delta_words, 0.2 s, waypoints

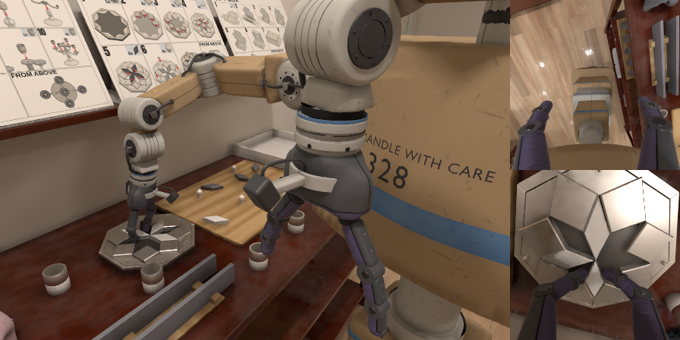R -279 482 709, -16 99 4, -22 0 -97, 23, tips 0 -20 146, 0 20 146. L 66 244 279, 0 100 0, -64 0 77, 126, tips 0 75 146, 0 -74 147. Base. Camera 1276, 0 40 92, 100 -1 0

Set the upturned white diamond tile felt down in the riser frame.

R left 2 down 1 close 1t500500500i500499500 L right 0 tipaway 0 B500500500
